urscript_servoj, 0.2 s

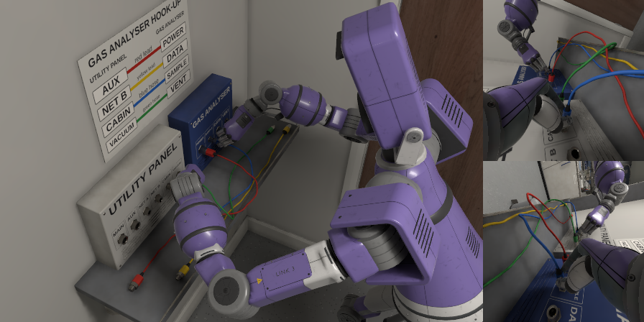R joints 62 36 -24 90 73 -65 -89, 616 -177 110, 68 4 -73, -7 100 -2, 2, tips 15 35 124, 17 59 126, 6 45 63, -10 43 55. L joints 78 34 -54 90 71 -49 -70, 621 58 108, 68 -6 -73, 10 100 1, 2, tips 19 -34 123, 16 -59 125, 7 -45 62, -10 -43 56. Torso joints 448. Base. Camera 23 821 1108, 34 -65 -68, -89 -46 0
servoj([1.0829, 0.6225, -0.4199, 1.5698, 1.2757, -1.1403, -1.5572]) # right
rq_move(249) # right
set_thumb([0.015, 0.035, 0.124]) # right
set_index([0.017, 0.059, 0.126]) # right
set_middle([0.006, 0.045, 0.063]) # right
set_ring([-0.010, 0.043, 0.055]) # right
servoj([1.3621, 0.5982, -0.9469, 1.5712, 1.2363, -0.8594, -1.2303]) # left
rq_move(249) # left
set_thumb([0.019, -0.034, 0.123]) # left
set_index([0.016, -0.059, 0.125]) # left
set_middle([0.007, -0.045, 0.062]) # left
set_ring([-0.010, -0.043, 0.056]) # left
set_torso([0.448])
set_base([0.000, 0.000, 0.0000])

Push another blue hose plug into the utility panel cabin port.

servoj([1.1027, 0.6051, -0.4267, 1.5251, 1.2725, -1.1318, -1.5826]) # right
rq_move(255) # right
set_thumb([0.019, 0.069, 0.107]) # right
set_index([0.023, 0.023, 0.106]) # right
servoj([1.3672, 0.5876, -0.9449, 1.5283, 1.2506, -0.8512, -1.2645]) # left
rq_move(255) # left
set_thumb([0.020, -0.066, 0.108]) # left
set_index([0.022, -0.026, 0.108]) # left
set_base([0.000, 0.000, -0.0001])
